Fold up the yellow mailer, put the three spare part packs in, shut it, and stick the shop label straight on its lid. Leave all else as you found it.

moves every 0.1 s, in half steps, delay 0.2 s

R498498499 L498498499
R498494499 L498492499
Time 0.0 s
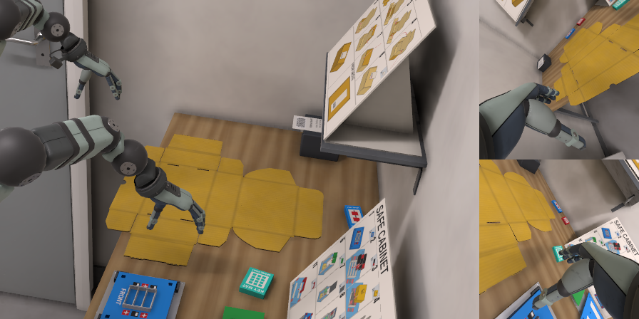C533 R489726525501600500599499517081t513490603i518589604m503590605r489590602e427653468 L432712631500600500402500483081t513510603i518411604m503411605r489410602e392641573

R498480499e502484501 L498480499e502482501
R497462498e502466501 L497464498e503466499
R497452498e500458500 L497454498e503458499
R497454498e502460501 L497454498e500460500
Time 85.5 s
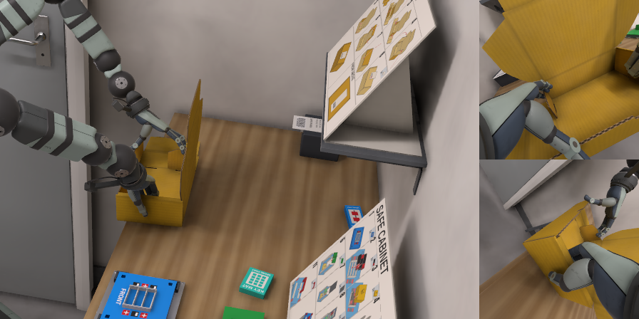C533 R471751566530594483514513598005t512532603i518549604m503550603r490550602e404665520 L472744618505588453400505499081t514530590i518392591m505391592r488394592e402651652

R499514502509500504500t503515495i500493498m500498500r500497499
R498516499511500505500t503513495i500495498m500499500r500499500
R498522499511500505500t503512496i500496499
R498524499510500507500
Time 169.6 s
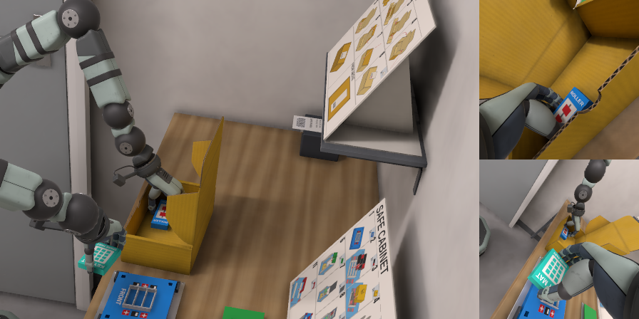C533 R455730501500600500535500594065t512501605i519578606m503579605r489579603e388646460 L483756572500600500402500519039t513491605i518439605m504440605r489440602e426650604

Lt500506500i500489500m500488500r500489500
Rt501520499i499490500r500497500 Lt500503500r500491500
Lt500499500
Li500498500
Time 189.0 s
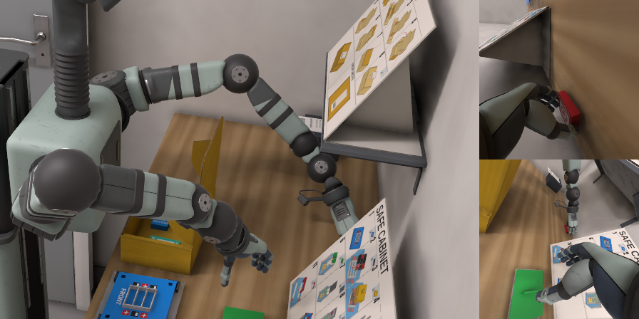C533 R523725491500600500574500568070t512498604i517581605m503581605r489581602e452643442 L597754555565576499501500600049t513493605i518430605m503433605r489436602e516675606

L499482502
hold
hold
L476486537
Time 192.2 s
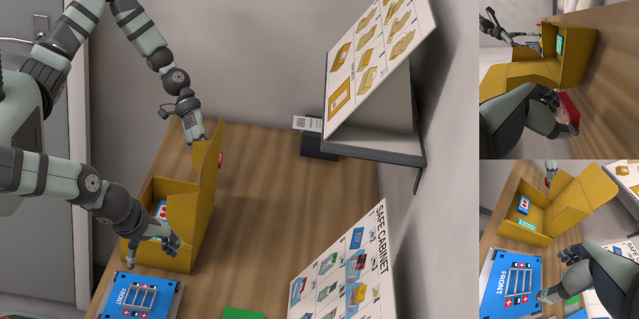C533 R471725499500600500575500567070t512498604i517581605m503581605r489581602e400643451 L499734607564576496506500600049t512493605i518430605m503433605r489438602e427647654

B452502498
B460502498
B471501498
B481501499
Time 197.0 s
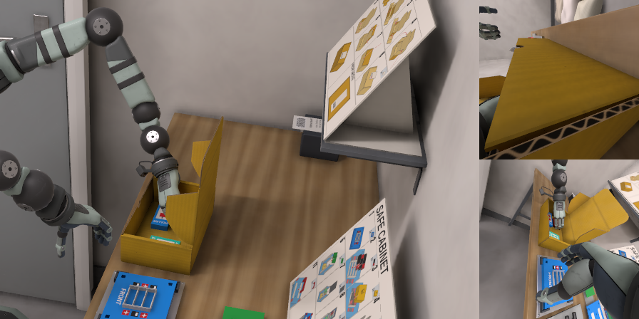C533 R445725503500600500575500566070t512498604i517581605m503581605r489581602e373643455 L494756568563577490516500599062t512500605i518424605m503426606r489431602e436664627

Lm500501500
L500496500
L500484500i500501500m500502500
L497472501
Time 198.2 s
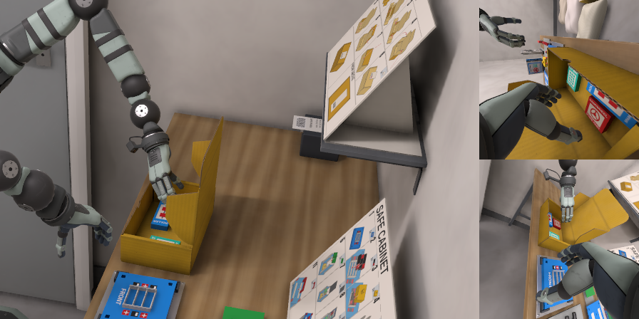C533 R445725503500600500575500566070t512498604i517581605m503581605r489581602e373643455 L483734567564576490516500599068t513501605i518421605m503420605r489420602e421644631

L499500502
hold
R502498501t500502500i500497500m500498500r500499500 L497496501499498502500t500498500i500501500m500502500r500502500
R518498502506500499500t500506500i500494500m500495500r500495500 L495474497492490509500t500495500i500505500m500505500r500505500
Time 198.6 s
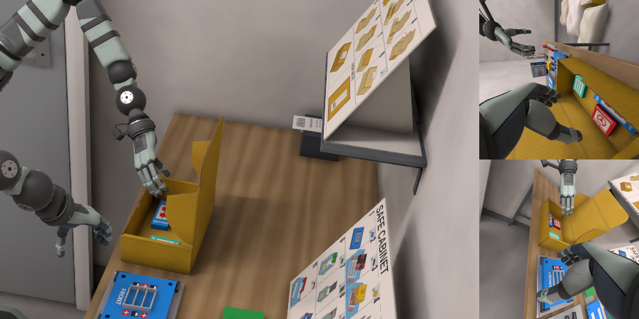C533 R445725503500600500575500566070t512498604i517581605m503581605r489581602e373643455 L480731568563577490515500599068t513501605i518421605m503420605r489420602e420643631

R539498502508502498500t500509500i500491500m500492500r500492500 L496454492485482519500t500492500i500508500m500509500r500509500e480490516
R549498501511502498500t500511500i500490500m500490500r500489500 L497446491483478522500t500490500i500510500m500511500r500510500
R554496502511502498500t500510500i500494500m500489500r500489500 L498444492482476524500t500488500i500511500m500511500r500511500
R552494501511502498500t500504500i500494500m500495500r500495500 L499446490482476524500t500489500i500511500m500511500r500511500
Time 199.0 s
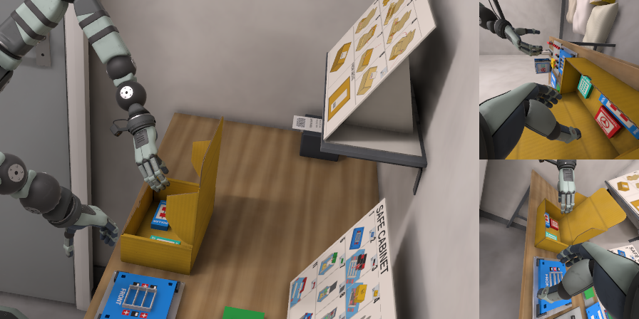C533 R453725504501600506576496565054t512506604i517572605m503573605r489574602e378646456 L479723566555583489503511599053t513494605i518428605m503428605r489428602e416640634

R550492500511502498500t500504500m500496500r500496500 L500446488482476524500t500490500i500505500m500505500r500505500
R550490500511502498500t500503500m500499500 L500446488482476524500t500497500i500505500m500505500r500505500
R550490500512502496500t501512499i500494500m500496499 L502446487482476524500t500497500i500503500m500503500r500503500
R549490501512502496500t500501500i501499500m500499500 L505446484480476523500m500502500
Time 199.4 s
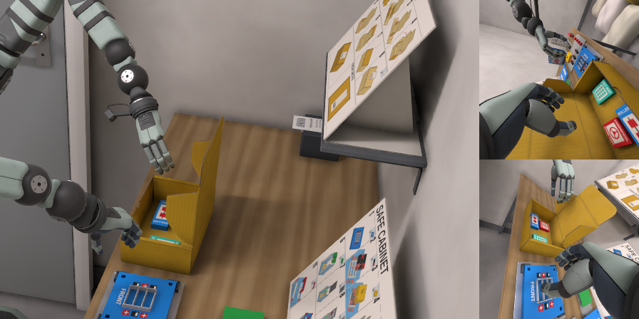C533 R463724504502599513577491564043t512511605i517567605m503567605r489568602e386649457 L479713564543589487485522596034t513483605i518437606m503437605r489437602e411637635

R549490501511502498500 L508448484480476523500t501490498i500507499m500503499
R551488502511500498500 L511450483482476524500t500499500i500501500m500501500
R548488503511502498500i500501500 L514452483482476524500
R547486505511502498500 L516454479480476523500
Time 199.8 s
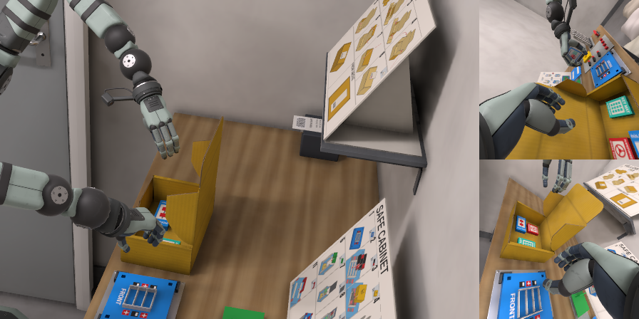C533 R475722504503598521577484562038t512515604i518565605m503565605r489567602e393653458 L480701560530593480463531588025t513479604i518442605m503441605r489440602e409636635

R549486506511502498500 L517458478480476523500
R549486508511502498500 L520460477482476524500
R547486512512502496500 L524462475482476524500
R545486515512502496500 L528466473482476524500
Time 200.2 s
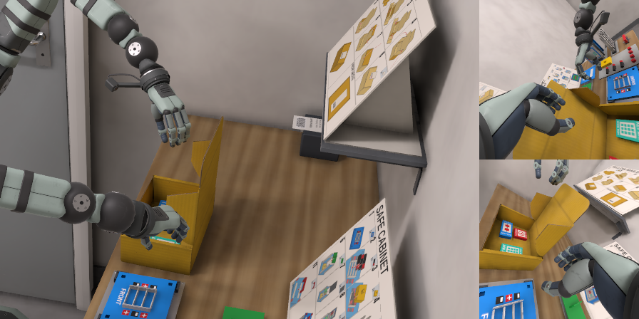C533 R488718506505595531578477559040t512513605i518565605m503566605r489567602e400658461 L484691555515594469439534572028t513481605i518441606m503441605r489440602e410636633

R546486518511502498500 L530468472480476523500
R544488524511502498500 L533474471480476523500
R541490529511502498500 L535476473482476524500
R535492537511502498500 L536482471483476522500
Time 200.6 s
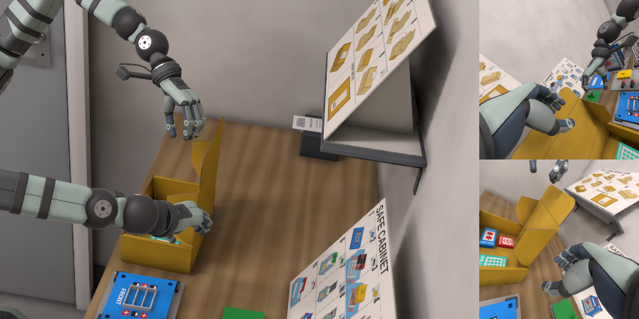C533 R497716509507592538578471556040t512513605i518565605m503566605r489567602e407664465 L490684549506591459424531557028t513481605i518441606m503441605r489440602e415637628

R529494543511502498500 L537486472481476521500
R520496546511502498500 L537488472480476523500
R514498548511502498500 L536492474481478521500
R506500530 L521496483490486512500
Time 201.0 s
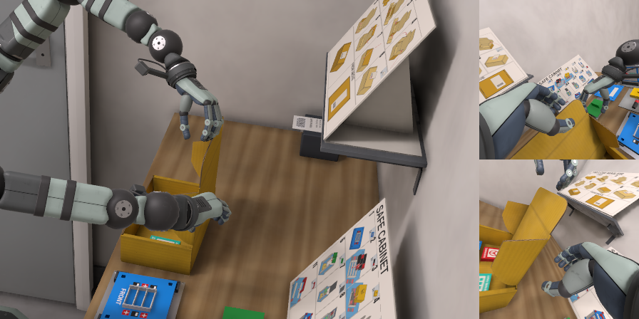C533 R505715518508589545578466552040t512513605i518565605m503566605r489567602e413669470 L499681542499585447410523538028t513481605i518441606m503441605r489440602e421641621

hold
R494496501501500498500 L496496499
hold
hold
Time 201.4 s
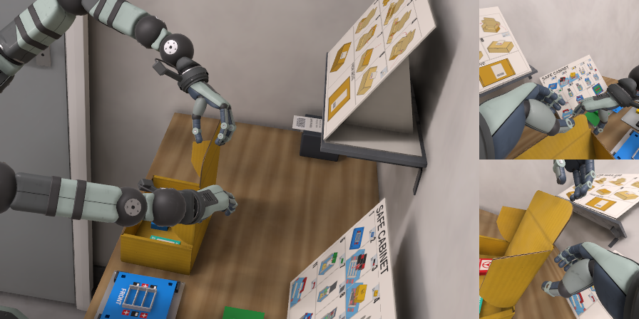C533 R506715523509587549578463551040t512513605i518565605m503566605r489567602e414670471 L503680539497581441406517529028t513481605i518441606m503441605r489440602e423642618

hold
R499500502
R499500502
hold
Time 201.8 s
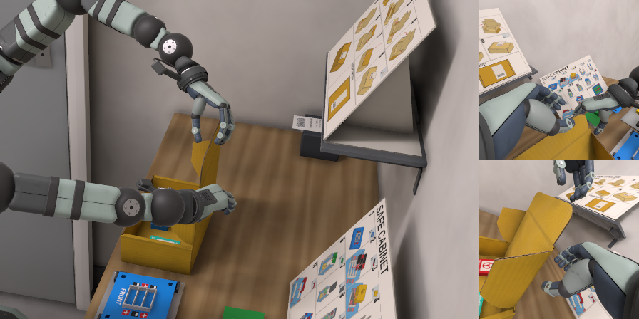C533 R506714523510587549578463550040t512513605i518565605m503566605r489567602e414670471 L503680539497581441406517529028t513481605i518441606m503441605r489440602e423642618

hold
R493498500 L497510501
R487498501 L496522499
R487498501 L496526499
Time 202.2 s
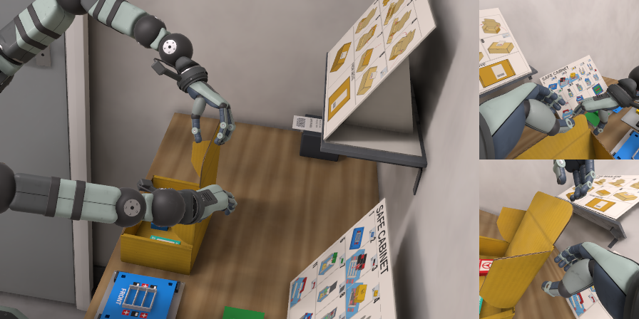C533 R506715523509587549578463551040t512513605i518565605m503566605r489567602e414670471 L503681539497581441406518529028t513481605i518441606m503441605r489440602e423643618

R487496501 L496526499
R484496502 L496526499
R487498501500502500500 L496524499500502500500
R492498502 L496514499
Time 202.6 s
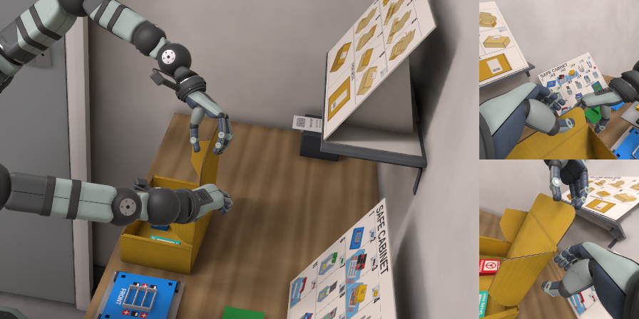C533 R504714523510587549578463550040t512513605i518565605m503566605r489567602e412668469 L502687538497581441406517529028t513481605i518441606m503441605r489440602e424644619

R494498501500500500500
hold
Lt500498500i500502500m500502500r500502500
Lt500495500i500506500m500505500r500505500
Lr500505500
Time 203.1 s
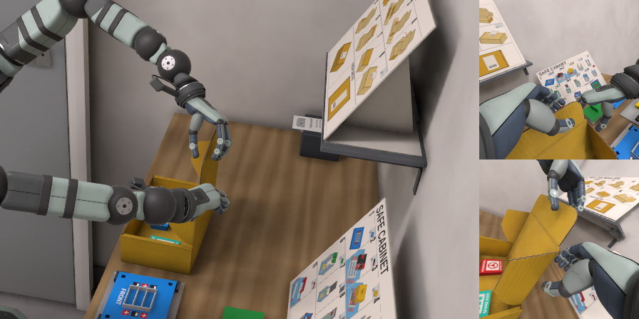C533 R503714523510587549578463550040t512513605i518565605m503566605r489567602e412668468 L502689538497581441406517530028t513481605i518441606m503441605r489440602e425645619

Lt500495500i500506500m500505500r500505500
Lt500495500i500506500m500505500r500505500
Lt500495500i500506500m500505500r500505500
Lt500495500i500506500m500505500r500505500
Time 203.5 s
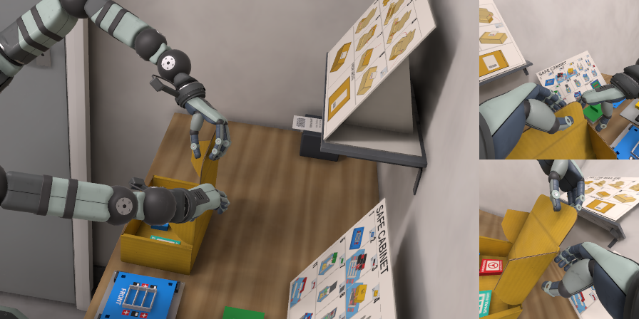C533 R503714523510587549578463550040t512513605i518565605m503566605r489567602e412668468 L502689538496581441406517530017t513476605i518447606m503446605r489445602e425645619

Lt500495500i500506500m500505500r500505500
Lt500495500i500507500m500505500r500505500
Lt500495500m500505500r500505500
Li500503499m500505500r500506500
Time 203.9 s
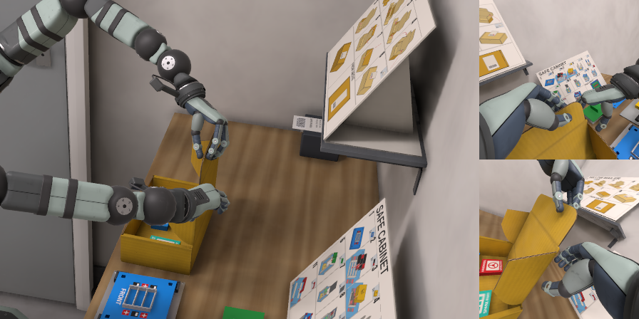C533 R503714523510587549578463550040t512513605i518565605m503566605r489567602e412668468 L502689538497581441406517530005t513470605i518454606m503452605r489451602e425645619

Lt501488496i499508497m500502499r500507500
Lt502477489i499513494m500504497
Lt504469482i498518491m501505495
Lt503470483
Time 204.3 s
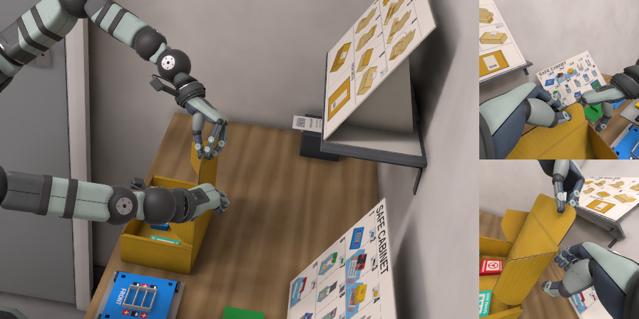C533 R503714523510587549578463550040t512513605i518565605m503566605r489567602e412668468 L502689538496581441406517530000t513469605i518457606m503457605r489458603e425645619

Lt502468483i495519490m500506497r501505498
R497498501 Lt502471485i496521490r502507497
Lm500508497
L496498502498500499500
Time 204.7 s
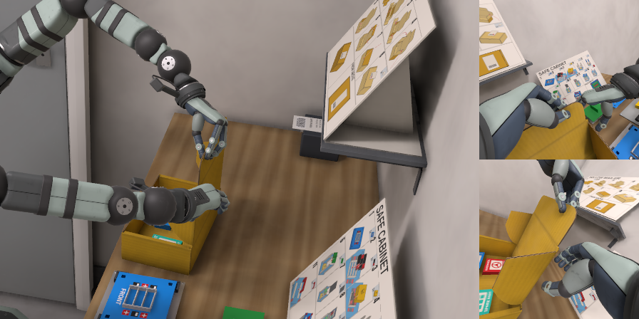C533 R503714523510587549578463550040t512513605i518565605m503566605r489567602e412668468 L502689538496581441406517530000t514466604i518456606m503457603r489459603e425645619

L488500504497500491500
L481500504496500481500
L477502506495498478500
L475504505495498478500e496500524
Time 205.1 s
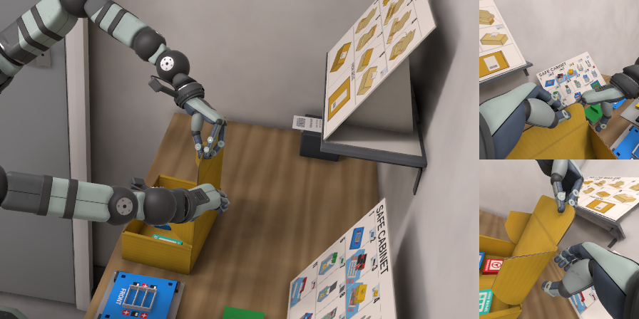C533 R503714523510587549578463550040t512513605i518565605m503566605r489567602e412668468 L501689538502580440408525529000t514467604i518457606m503459604r490461603e423644622

L478506505496500476500
L482510502495500475500
L484512502495500475500
L484516502496500473500
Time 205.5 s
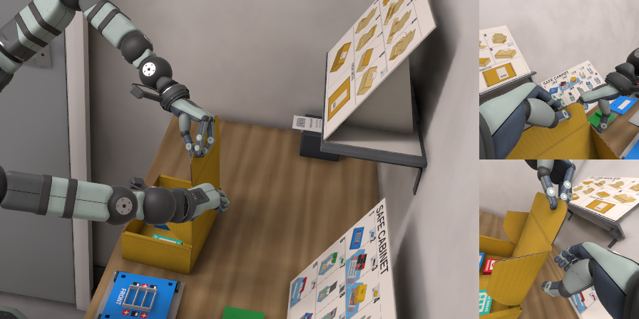C533 R503714523510587549578463550040t512513605i518565605m503566605r489567602e412668468 L497689539515577438413540528000t514467604i518457606m503459604r490461602e422643627

L484520502496500473500
L487526501496502473500
L488530500496502473500
L489536498496500473500t500470484i497522489m501506497
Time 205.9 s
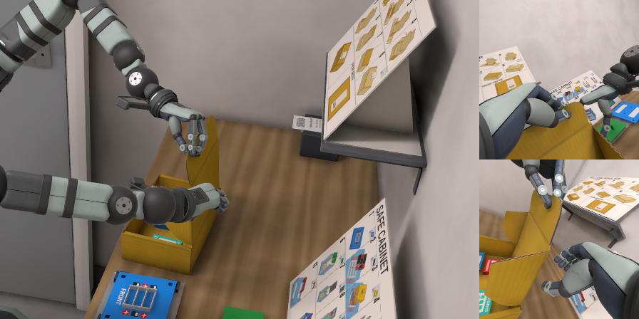C533 R502714524510587549578463550040t512513605i518565605m503566605r489567602e412668468 L494690540530569434423558526000t515467604i518456606m503459604r490462602e422645631

L492548497495500471500t502470484i497522489r501504498
L493558496496500469500
L495560497496500469500
L494550498495500471500t502477489i498516493m500506497r501506497
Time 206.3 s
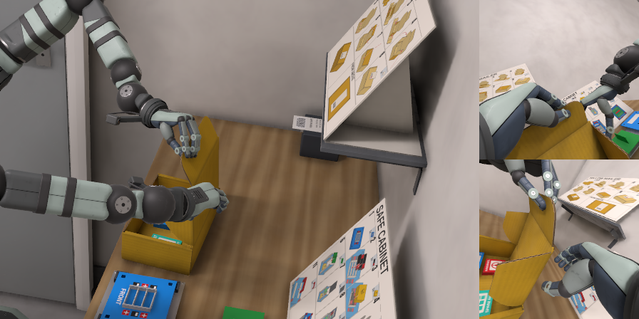C533 R502714524510587549578463550040t512513605i518565605m503566605r489567602e412668469 L492694540545556431439576522000t515465604i518456606m504457604r490459603e428653632

R496498499 L491536499496498481500t501491497i499504499m500502499r500503499
R493496500 L488526497t501498499i500498501m499500500r500502499
L491518496t502498499i501497501m500500499r501502499
Lt502498499i501496501m500499500r501502499
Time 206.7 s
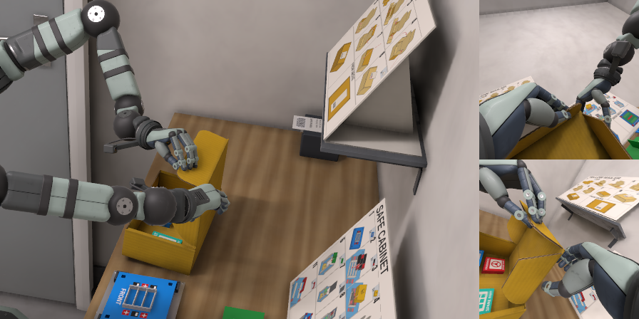C533 R502714523510587549578463550040t512513605i518565605m503566605r489567602e412668468 L491701540555545430454587519000t513469605i517458606m504456605r489455604e435662629

R498500499 Lr501502499
Lt502500499i500494501m501497500r501500499
Lt501504499i500489499m500493500r501496499
Lt500508499i500488498m500488500r501489497
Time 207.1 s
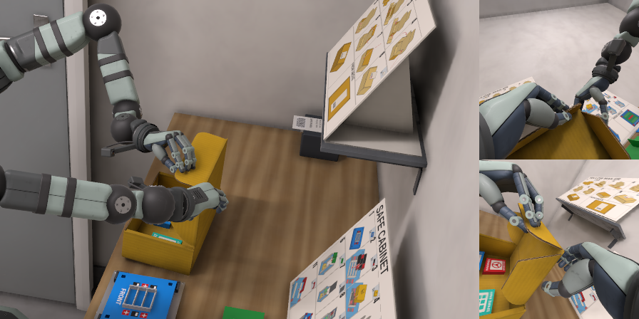C533 R502714524510587549578463550040t512513605i518565605m503566605r489567602e411668468 L491701540555545430454587519003t513470605i518456606m504454605r489454604e435663629

Lt499512499i500486498m500486500r500486497
R497498501 L497506498t499512500i500488499m500484499r501485497
R494498501 L494510498t499512500i499487500m500483499r501485497
R492498502 L491510496t499512501i499487500m499488500r500489500
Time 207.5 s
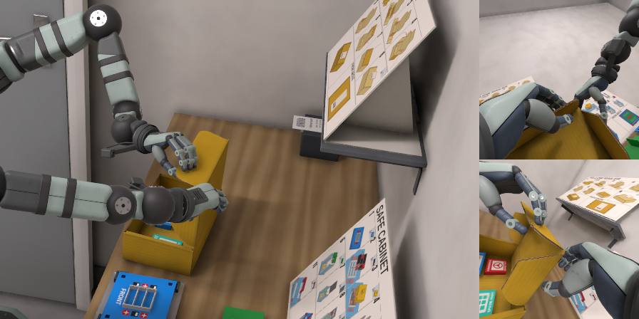C533 R502714523510587549578463550040t512513605i518565605m503566605r489567602e411667468 L490702540555545430453586519024t514479604i518442605m504441605r490441602e435663629

R492498502 L488510497t500512500i499486499m499492501r499491501
R492498502 L489512498t500507500i500489499m500498501r499496502
L493518500501500503500i500495500m500500501
L497522501502500504500i500503500
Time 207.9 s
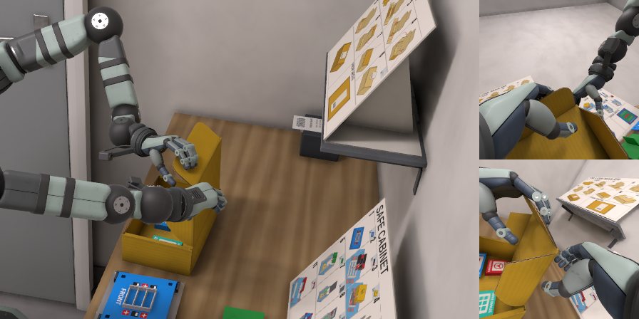C533 R501714524510587549578463550040t512513605i518565605m503566605r489567602e411667467 L489704539555546430453586520054t513492604i517425605m503427605r490427601e436665628

L498524499502502504500i500506501
L500526500501502506500m500503500r499502501
L503528499503500507500m500504500
L506530499503500507500i501503500m500505500r499505501
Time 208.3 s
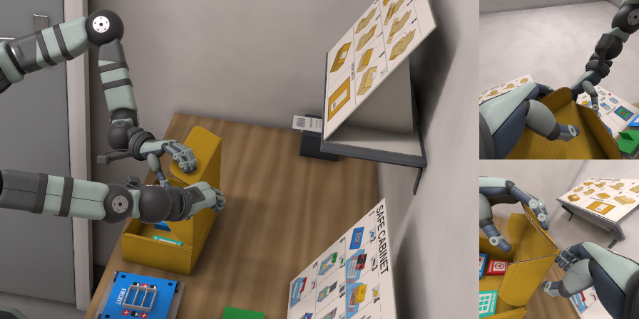C533 R501714524510587549578463550040t512513605i518565605m503566605r489567602e411667467 L488708540553547430452585520057t513494604i517425605m504424605r490424602e437666627

L506532499503500507500i501503500m500506500
L506532499502500508500m500508499r499508500
L508534498502500508500i500500501m499509499r499511500
L510536499503500509500i500499500m499510499r499513501
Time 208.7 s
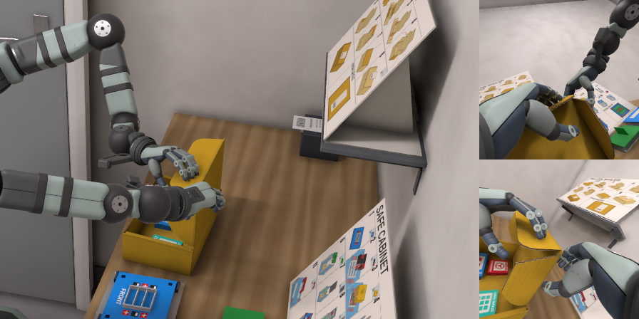C533 R500714524510587549578463550040t512513605i518565605m503566605r489567602e411667467 L489711539552548430450584520056t513494604i518428605m504422605r490419602e438668627

L510528499m499506500r499514500
L496510502504500512500m500499501r499513500
Ri500498500 L474482507505500522500m500496501r499510500
L461456508506500528500
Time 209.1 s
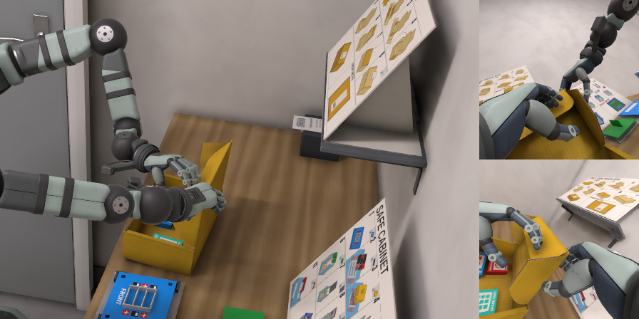C533 R501714524510587549578463550041t512513605i517567605m503566605r489567602e411667467 L490717539549553431444580522052t513494604i518427605m503432605r490431602e438669626

L465442506507502533500r500501500
R502504497 L477442502510500535500r500499500
R511514490 L488452500514498533500r500497500
R515524488 L495460497518496531500r500495500
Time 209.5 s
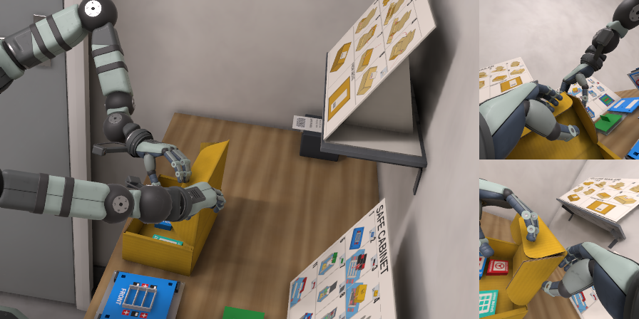C533 R501714524510587549578463550040t512513605i517565605m503566605r489567602e411667467 L484708540537564433430567525054t513494604i518427605m503428606r489435602e427650631

R511528490 L498462496519494529500r500494500
R504530493 L495462497519494529500
R499530494 L495460497518496531500r500497500
R498532496 L496460495518496531500
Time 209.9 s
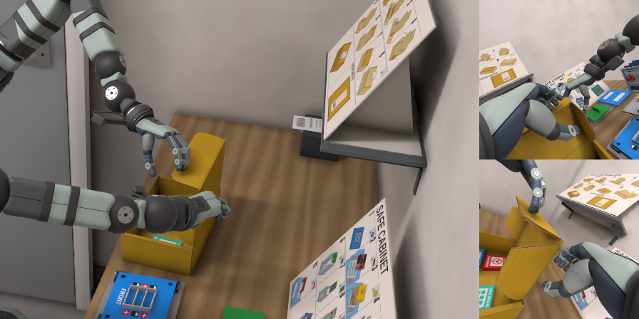C533 R504719522510587549578463550040t512513605i517565605m503566605r489567602e413672468 L483700540522579443416545530054t513494604i518427605m503428606r489429602e416638627

R498530496 L498462496519496529500
R497538501 L510468495516498530500
R494548506 L534476499511500527500
R493558510e510540499 L552488501510500525500
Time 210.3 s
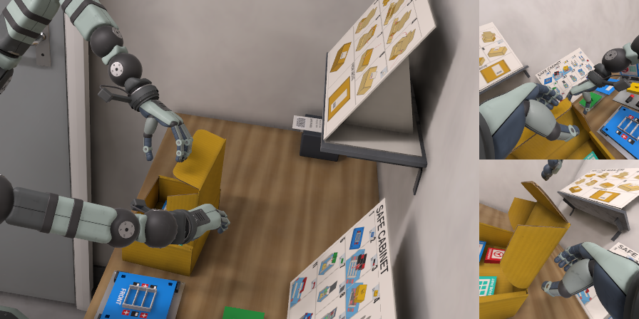C533 R504727521510587549578463550040t512513605i517565605m503566605r489567602e414676468 L482691539504589454407520531054t513494604i518427605m503428606r489427602e412633620

R495560511 L560498499510500525500
R495560508 L560506496509502527500
R492558509 L559514493507502526500
R493542507 L542516494505502518500
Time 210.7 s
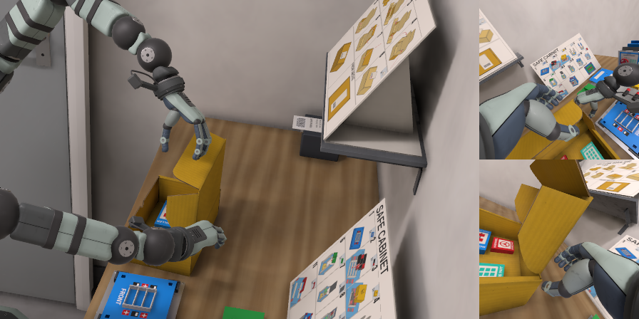C533 R503740522510587549578463550040t512513605i517565605m503566605r489567602e416683468 L493689539485591461405498532054t513494604i518427605m503428606r489427602e421640610

R494520506 L517508499
Ri500501500 L499498502500500500500
hold
R499496502
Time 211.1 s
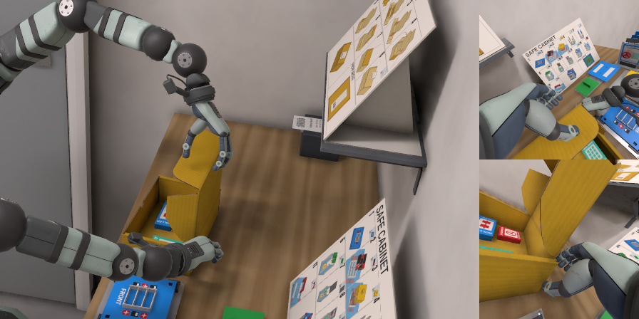C533 R502748523510587549578463550040t512513605i517565605m503566605r489567602e417687468 L500692538474590464407486533054t513494604i518427605m503428606r489427602e426646603

hold
hold
R480508501500506500500 L494520498502504508500
R465516503500510500500 L486538496505510515500
